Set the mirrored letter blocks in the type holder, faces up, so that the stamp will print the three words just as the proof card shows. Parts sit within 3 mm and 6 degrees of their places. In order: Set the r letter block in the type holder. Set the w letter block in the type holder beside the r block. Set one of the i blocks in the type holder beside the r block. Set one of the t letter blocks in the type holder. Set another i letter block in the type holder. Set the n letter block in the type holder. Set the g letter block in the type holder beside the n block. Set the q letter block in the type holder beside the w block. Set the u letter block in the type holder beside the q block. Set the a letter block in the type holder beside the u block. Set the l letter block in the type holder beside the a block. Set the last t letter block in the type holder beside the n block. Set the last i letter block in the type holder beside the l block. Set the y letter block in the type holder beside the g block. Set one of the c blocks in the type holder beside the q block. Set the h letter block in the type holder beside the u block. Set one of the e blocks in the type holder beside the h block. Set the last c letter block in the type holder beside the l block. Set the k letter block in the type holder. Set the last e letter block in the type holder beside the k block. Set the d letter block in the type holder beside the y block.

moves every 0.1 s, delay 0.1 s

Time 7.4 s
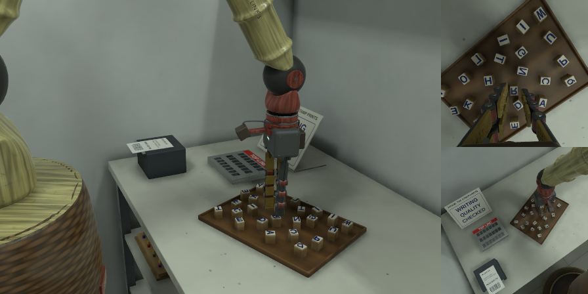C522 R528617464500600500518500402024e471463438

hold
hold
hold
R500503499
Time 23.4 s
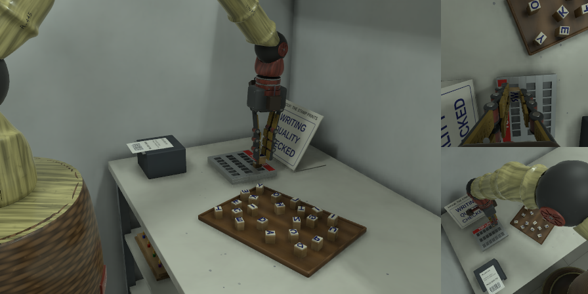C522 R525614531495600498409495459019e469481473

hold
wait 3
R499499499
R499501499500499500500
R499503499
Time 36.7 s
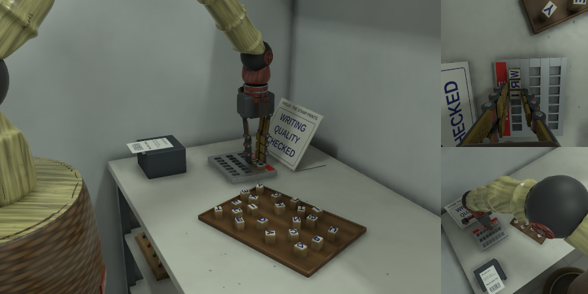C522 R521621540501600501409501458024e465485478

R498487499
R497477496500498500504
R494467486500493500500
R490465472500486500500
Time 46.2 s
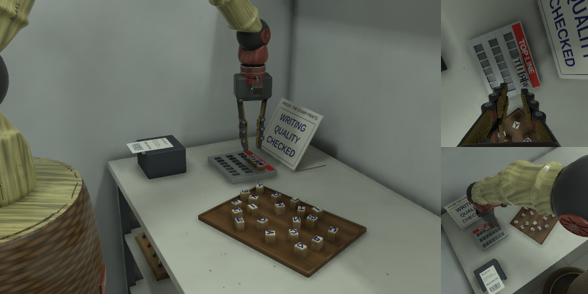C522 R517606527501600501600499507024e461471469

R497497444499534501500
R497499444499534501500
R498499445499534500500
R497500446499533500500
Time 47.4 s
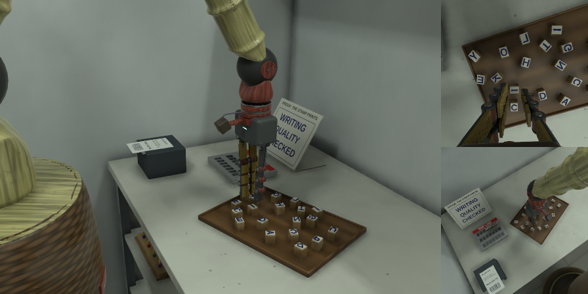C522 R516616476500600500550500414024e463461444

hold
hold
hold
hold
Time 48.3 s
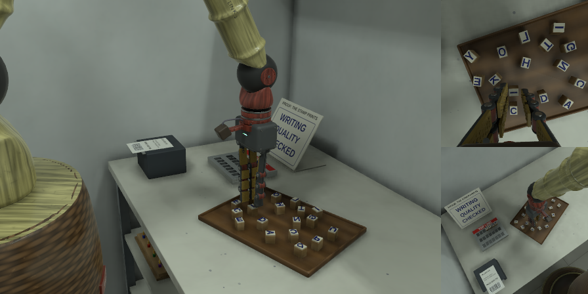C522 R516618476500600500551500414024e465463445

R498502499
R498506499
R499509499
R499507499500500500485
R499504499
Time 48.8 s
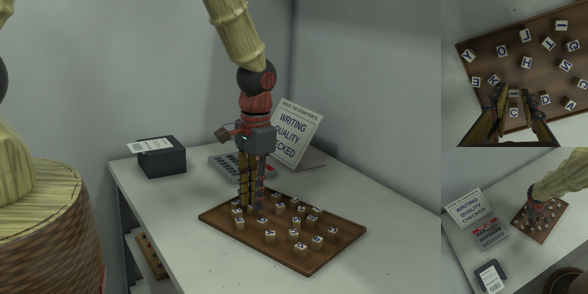C522 R516621476500600500551500414024e466464445

hold
hold
hold
hold
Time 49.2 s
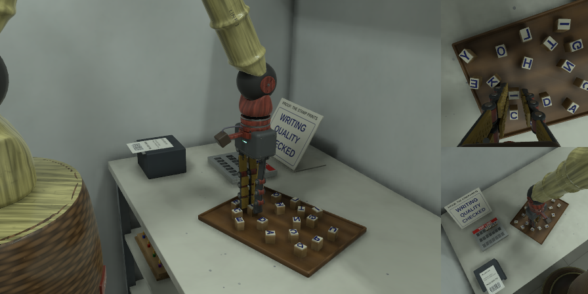C522 R516622476500600500551500414021e466465446

hold
hold
R499497499
R499490499
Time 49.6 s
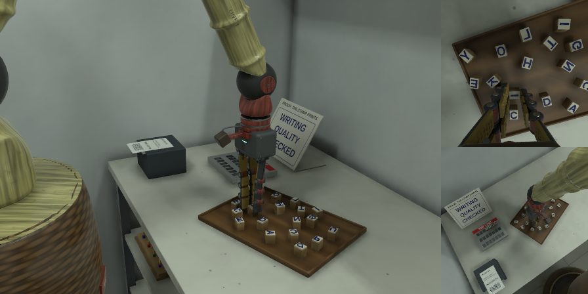C522 R516622476500600500551500414019e466465446

R499480500
R499469505501497500500
R499462513500492500500
R500465528500484500500
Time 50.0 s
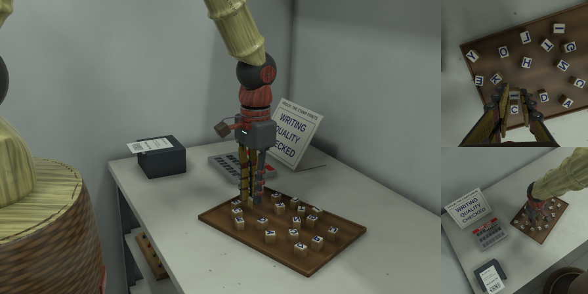C522 R516615477501600501552500415019e463461444

R500474541500476500500
R500485549500472501500
R501491552500470500500
R500495551500470500500
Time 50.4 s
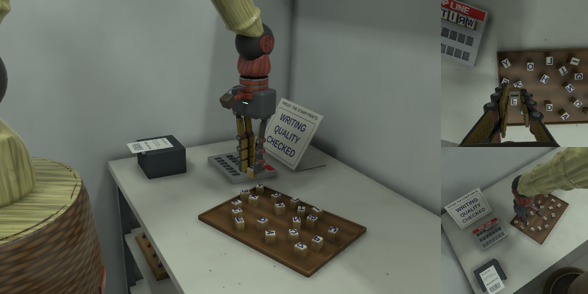C522 R516604492501600500576499435019e458458449

R499497551501470500500
R499497551501470499500
R499498551501470499500
R500499550501470498500
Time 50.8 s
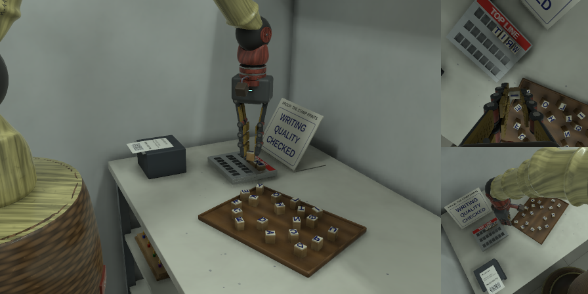C522 R516603515501600499596499473019e459464461

R500500548501471498500
R499502545501474498500
R499504541501476499500
R499508535501479499500
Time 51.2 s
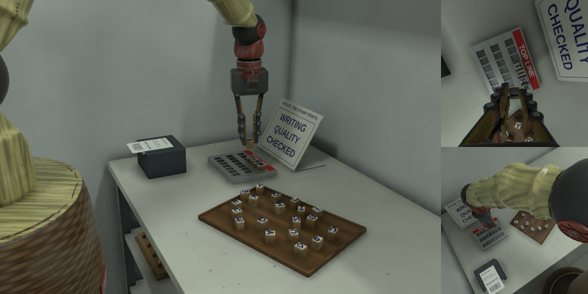C522 R516604536503600500599497515019e459471472

R499511528502483498500
R499515518502489498500
R499516509502494498500
R499514502
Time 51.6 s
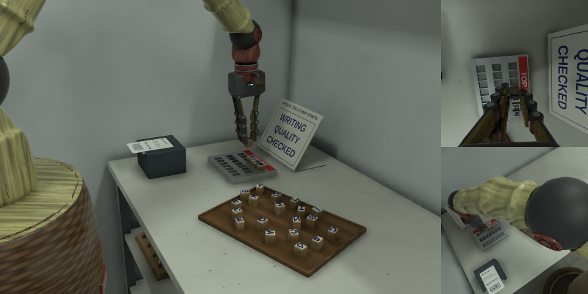C522 R516609548505600501592495539019e459479479

R499509499
R499503498500500500500
hold
R500498499
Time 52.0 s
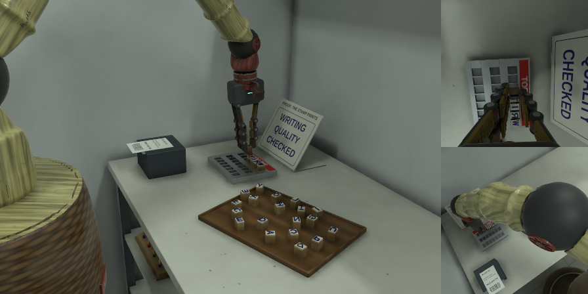C522 R516614549505600502591494541019e460482481

hold
R499499499
R498500499
R497502499500499500500
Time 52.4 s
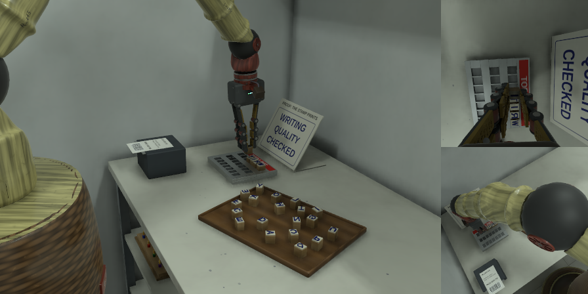C522 R516614549505600502591494541019e460482481

R498504499
R499504499
R499504498
R499504498
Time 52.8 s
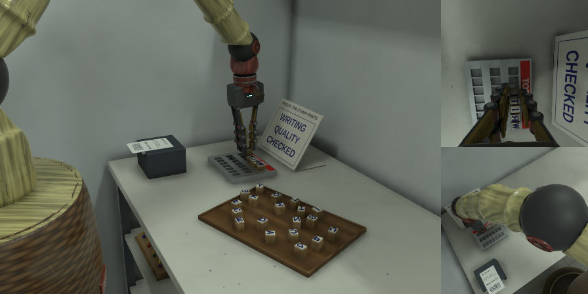C522 R516616549505600502590494542019e460483481

R499504498
R499503499
R499503499500500501500
R500503499499500502500
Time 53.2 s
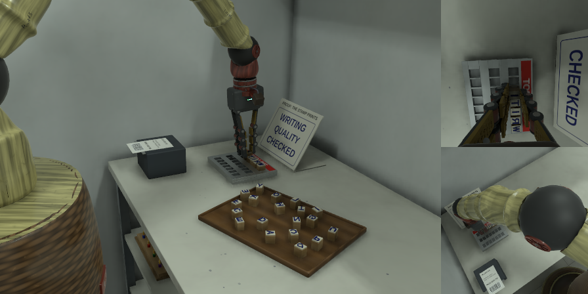C522 R516619549505600502591494542019e461485482

R501502499499500503500
R500501500499500503500
hold
R500498499500500501500
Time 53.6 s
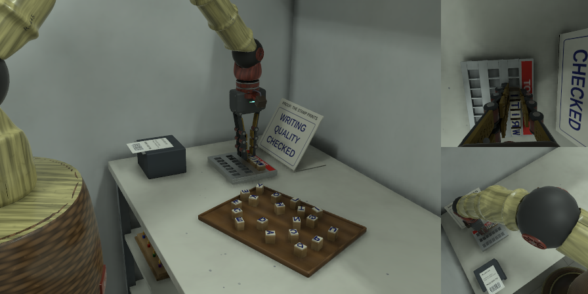C522 R516621549501600500591499542019e463488483

hold
hold
R499498499500500499515
R499498499500500499505
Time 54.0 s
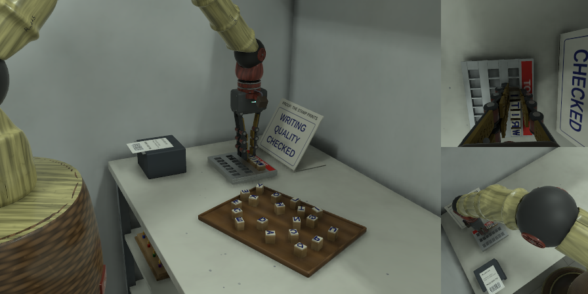C522 R516621549500600500591500542019e463488483

hold
hold
R499497499
R499489499
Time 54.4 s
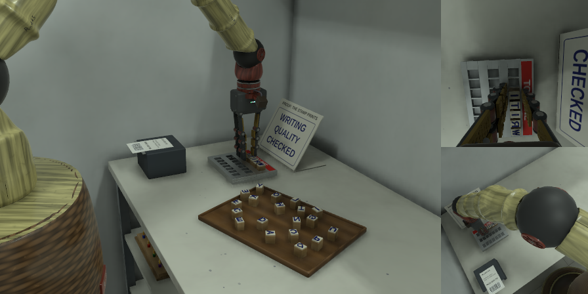C522 R516621550501600500591499542024e463488483

R499479497500499500504
R502468489500497500500
R505464477500493500500
R508469463500488500500
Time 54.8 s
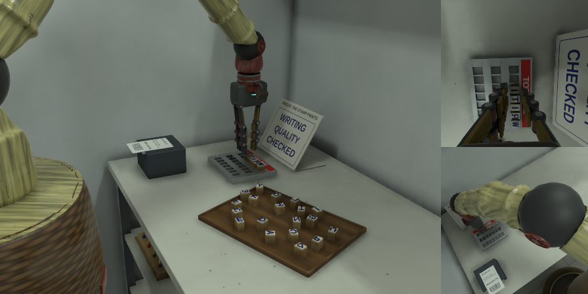C522 R516614548501600500590499544024e462483481

R510479452500484501500
R512488447500482501500
R513493445499481500500
R513496445499481500500
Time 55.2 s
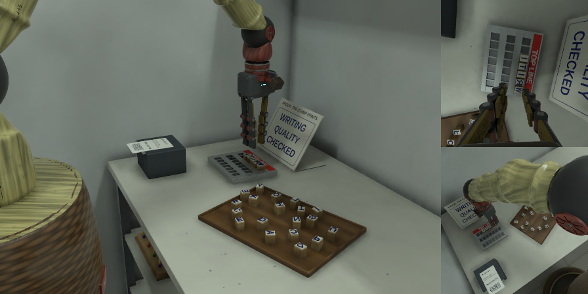C522 R521604530501600501579499562028e462471469

R513497445499481500500
R513498445499481500500
R512498445499481500500
R512499445500481500500
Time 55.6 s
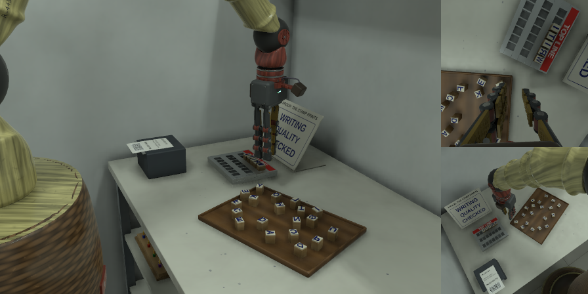C522 R527604507501600501558499581028e464465457

R513498446500481500500
R512500447499482500500
R512502451499483500500
R510505455499484500500
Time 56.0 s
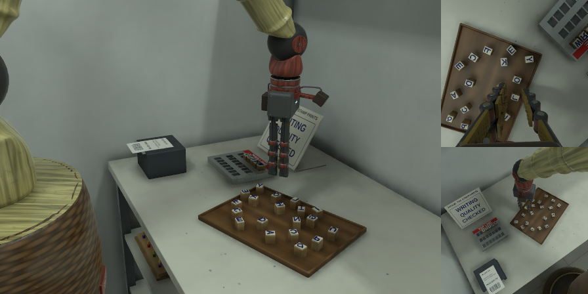C522 R533604484500600501534499594028e467462445

R510507458499486499500
R508512464499488499500
R506516470499490500500
R503519480500493500500
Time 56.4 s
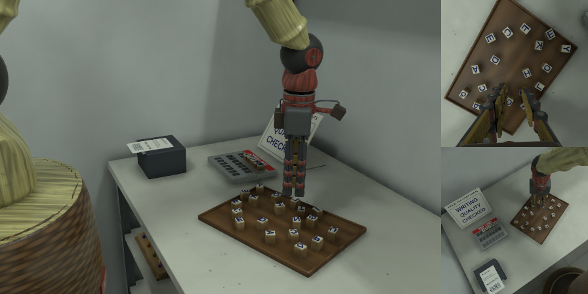C522 R537608467501600501514499599028e471462438

R503518488500496499500
R500515494
R499510498
R499504499
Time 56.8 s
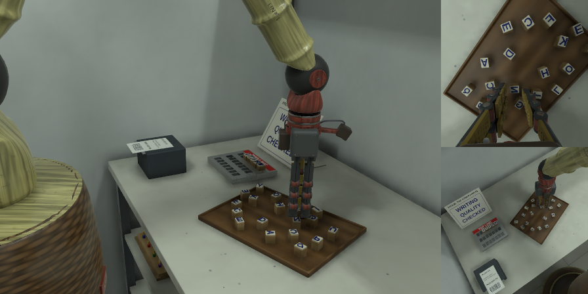C522 R539616461501600500506500600028e475467436

hold
hold
R499499499
hold
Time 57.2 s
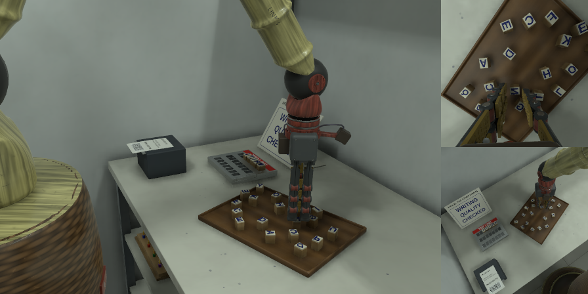C522 R539618461501600500506500600028e476468436

hold
R499502500
R499506500500499500500
R499509499
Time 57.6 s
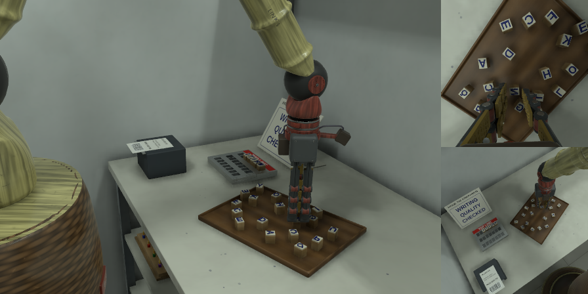C522 R539619461501600500506500600028e476468436

R500507499
R499503499
hold
R499498499500500500481
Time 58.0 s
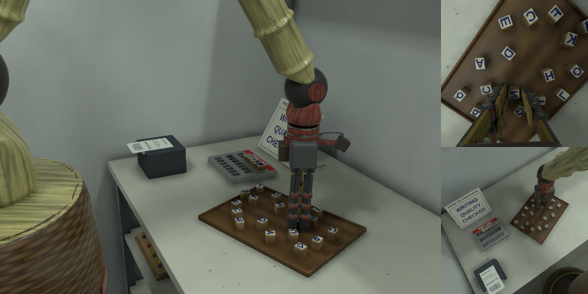C522 R539622462501600500506500600028e477470437

hold
hold
hold
hold
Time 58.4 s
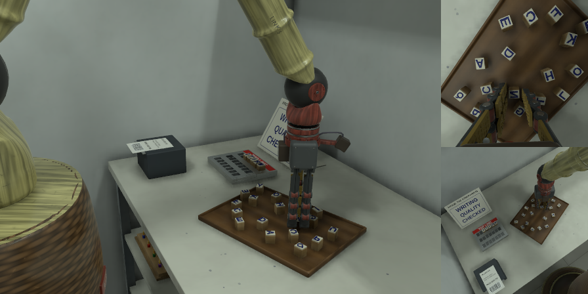C522 R539622462501600500506500600026e478471437

hold
hold
hold
R499497499
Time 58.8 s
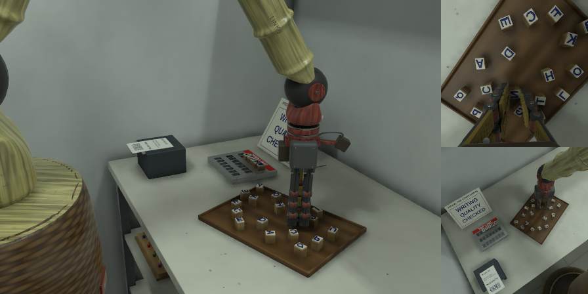C522 R539622462501600500506500600019e477471437

R499489499
R498478501
R497466509500503500500
R494460519500507500500
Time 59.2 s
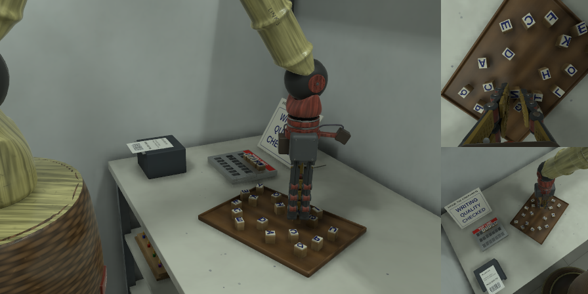C522 R538616462501600500506500600019e475468437

R490465534500512500500
R487476546500516501500
R486486553500518501500
R486492555501518500500
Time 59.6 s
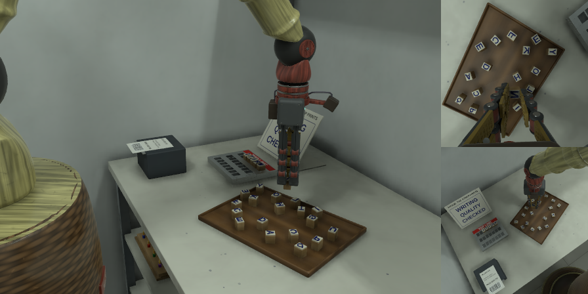C522 R534604478501600500525500597019e468461441

R485495554501519500500
R484497554501519500500
R484499554501519500500
R485498555502519499500
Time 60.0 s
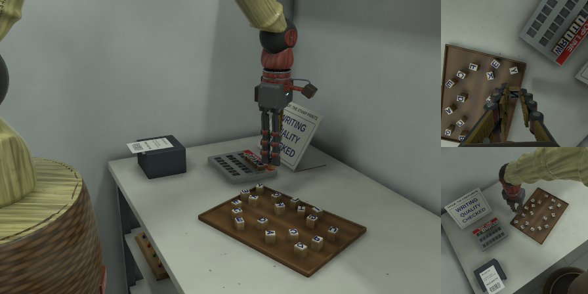C522 R528603501501600499550500586019e465463453

R485498554502519499500
R484498553502518499500
R485500552502518499500
R485500550502517499500
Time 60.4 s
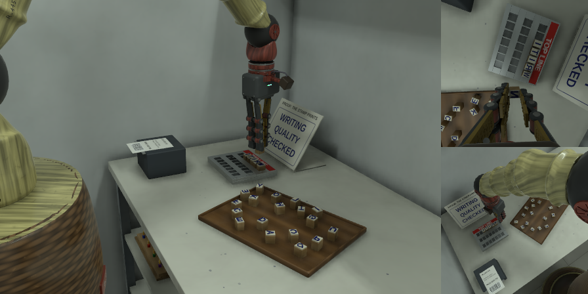C522 R522603525502600500572498569019e462468464

R486503547502516499500
R488504543502515499500
R489507537502513499500
R490510532502511499500
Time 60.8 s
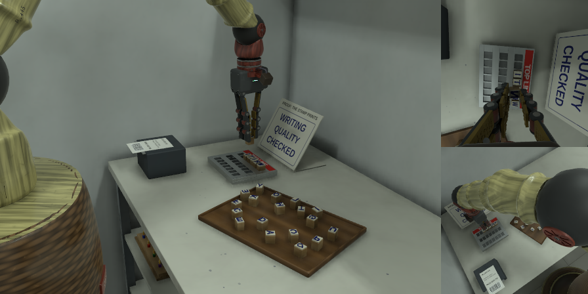C522 R516605545503600501586496551019e459475475

R492515522501508499500
R496517513501505498500
R498515505
R499510501
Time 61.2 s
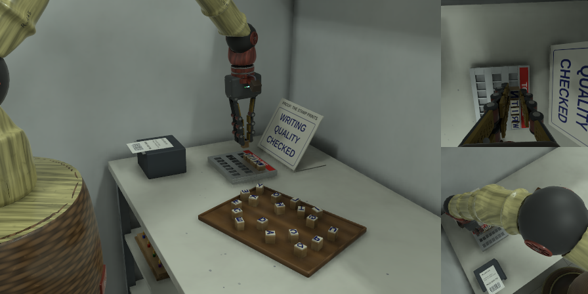C522 R514612554505600502591495542019e458482482

R499504498501500500500
hold
hold
hold
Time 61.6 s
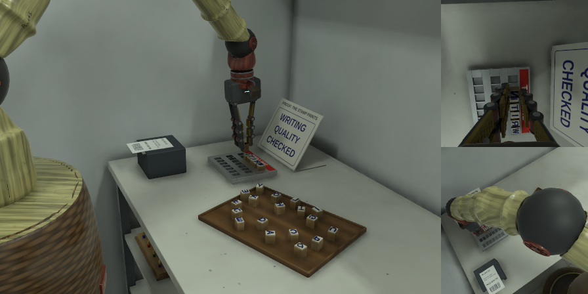C522 R514614554505600503591494541019e459483483

R499499499
R499500498
R498501497500499500500
R498502497
R498503498
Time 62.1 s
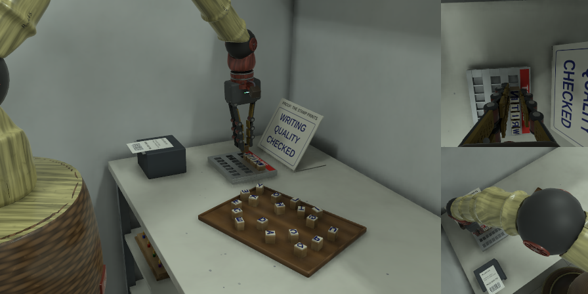C522 R514615553505600502591494542019e459484483

R499503499
R499503499
R499502499
R499502499
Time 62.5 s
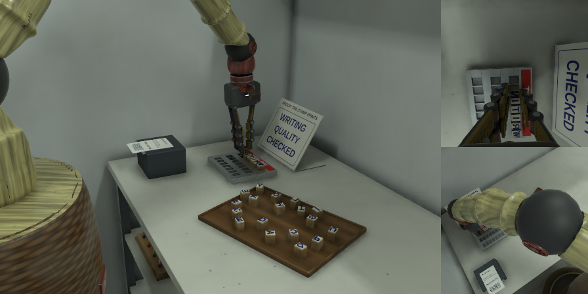C522 R513617553505600502590494542019e459485483

R499502499
R499503499
R500503499500500501500
R500503499499500502500
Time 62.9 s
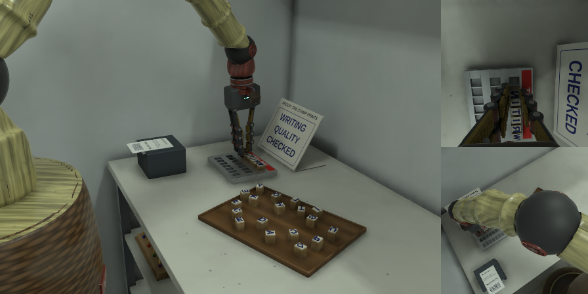C522 R513619553505600502590494542019e460486484

R500502499499500503500
R500501499499500503500
R500499499499500502500
hold
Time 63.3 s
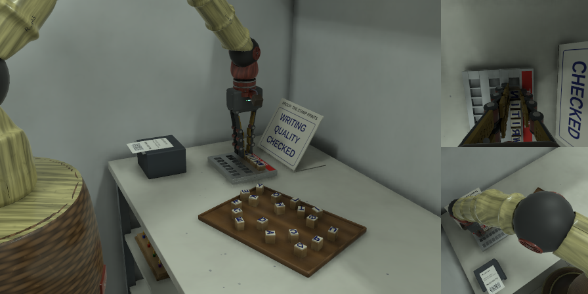C522 R514620554501600501591498542019e461489485

hold
R499499499500500500515
R499499499500500500505
hold
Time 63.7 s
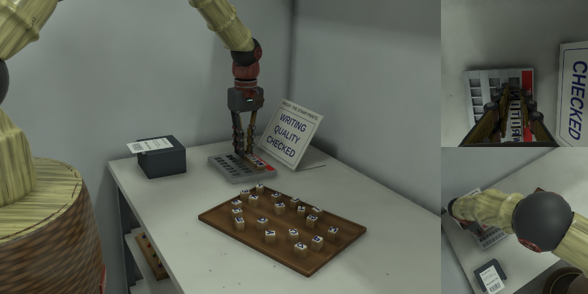C522 R514621554500600500591500542019e462490485

hold
R499496499
R499488499
R499480497500501500500
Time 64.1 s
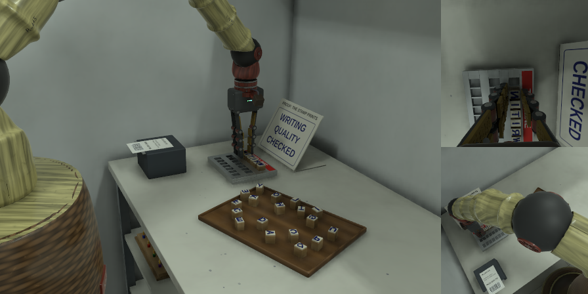C522 R514620554500600500591500542024e462490485

R502469491500503500500
R506465480500507500500
R512469467500512500500
R515479456500516500500
